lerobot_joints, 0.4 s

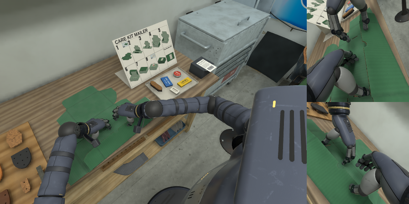R joints 45 32 -59 113 21 -67 46, 546 -44 886, 23 11 -97, 89 37 26, 51, tips 15 14 124, 21 80 125, 4 80 125, -12 81 122, -27 83 109. L joints 57 29 -63 79 81 -62 -36, 578 64 836, 1 -1 -100, -28 96 -1, 85, tips 15 3 124, 21 -96 125, 3 -98 125, -12 -96 122, -28 -97 106. Torso joints 670. Base. Camera 148 175 1578, 43 -47 -78, -70 -71 4
{"right_j1.pos": 44.7, "right_j2.pos": 32.3, "right_j3.pos": -59.3, "right_j4.pos": 113.3, "right_j5.pos": 21.1, "right_j6.pos": -66.9, "right_j7.pos": 45.7, "right_grip.pos": 54, "right_thumb_x.pos": 14.8, "right_thumb_y.pos": 13.8, "right_thumb_z.pos": 124.1, "right_index_x.pos": 20.8, "right_index_y.pos": 80.1, "right_index_z.pos": 125.2, "right_middle_x.pos": 3.9, "right_middle_y.pos": 80.4, "right_middle_z.pos": 125.1, "right_ring_x.pos": -12.3, "right_ring_y.pos": 81.2, "right_ring_z.pos": 121.7, "right_little_x.pos": -27.2, "right_little_y.pos": 82.8, "right_little_z.pos": 109.4, "left_j1.pos": 57.4, "left_j2.pos": 28.7, "left_j3.pos": -62.9, "left_j4.pos": 79.2, "left_j5.pos": 81.0, "left_j6.pos": -61.8, "left_j7.pos": -35.6, "left_grip.pos": 88, "left_thumb_x.pos": 15.1, "left_thumb_y.pos": 2.6, "left_thumb_z.pos": 124.2, "left_index_x.pos": 20.9, "left_index_y.pos": -96.3, "left_index_z.pos": 125.0, "left_middle_x.pos": 3.5, "left_middle_y.pos": -97.6, "left_middle_z.pos": 124.6, "left_ring_x.pos": -12.4, "left_ring_y.pos": -95.9, "left_ring_z.pos": 121.6, "left_little_x.pos": -27.8, "left_little_y.pos": -96.9, "left_little_z.pos": 106.1, "t1.pos": 670.2, "forward.pos": 0.0, "left.pos": 0.0, "turn_left.pos": 0.0}

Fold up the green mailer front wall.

{"right_j1.pos": 37.2, "right_j2.pos": 42.3, "right_j3.pos": -59.4, "right_j4.pos": 124.2, "right_j5.pos": 14.2, "right_j6.pos": -49.8, "right_j7.pos": 45.5, "right_grip.pos": 46, "right_thumb_x.pos": 12.3, "right_thumb_y.pos": 21.5, "right_thumb_z.pos": 124.0, "right_index_x.pos": 20.9, "right_index_y.pos": 79.4, "right_index_z.pos": 125.2, "right_middle_x.pos": 3.9, "right_middle_y.pos": 80.3, "right_middle_z.pos": 125.1, "right_ring_x.pos": -12.4, "right_ring_y.pos": 81.7, "right_ring_z.pos": 121.7, "right_little_x.pos": -27.2, "right_little_y.pos": 82.8, "right_little_z.pos": 109.4, "left_j1.pos": 55.8, "left_j2.pos": 28.2, "left_j3.pos": -62.7, "left_j4.pos": 76.7, "left_j5.pos": 82.4, "left_j6.pos": -60.5, "left_j7.pos": -39.5, "left_grip.pos": 73, "left_thumb_x.pos": 6.1, "left_thumb_y.pos": -13.4, "left_thumb_z.pos": 124.2, "left_index_x.pos": 20.9, "left_index_y.pos": -95.6, "left_index_z.pos": 124.7, "left_middle_x.pos": 6.4, "left_middle_y.pos": -93.3, "left_middle_z.pos": 126.6, "left_ring_x.pos": -12.4, "left_ring_y.pos": -95.6, "left_ring_z.pos": 121.6, "left_little_x.pos": -27.7, "left_little_y.pos": -96.6, "left_little_z.pos": 106.6, "t1.pos": 668.4, "forward.pos": 0.1, "left.pos": 0.0, "turn_left.pos": 0.0}
